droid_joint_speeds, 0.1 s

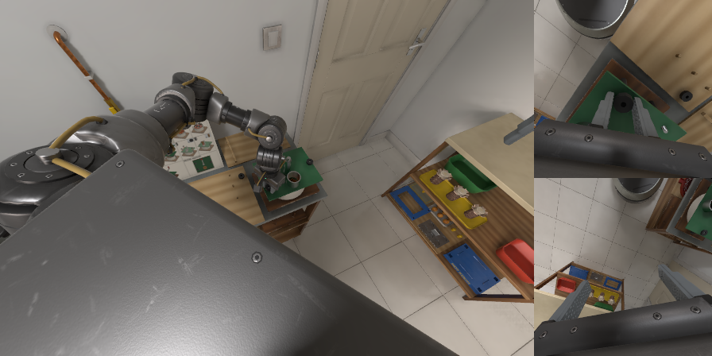R joints 131 25 -129 84 -75 38 141, 577 -290 537, 0 0 -100, 0 100 0, 110. L joints 68 33 -101 106 -73 -24 152, 420 222 131, 0 0 -100, 16 99 0, 31. Torso joints 914. Base. Head 32 59. Camera 108 36 814, 43 27 -86, 53 -85 0

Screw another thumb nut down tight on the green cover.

[0.00, 0.00, 0.00, 0.00, 0.00, 0.00, 0.00, 0.00, 0.00, 0.00, 0.00, 0.00, 0.00, 0.00, 0.00, 0.84, 0.000, 0.000, 0.000, 0.00, 0.00, 0.00]
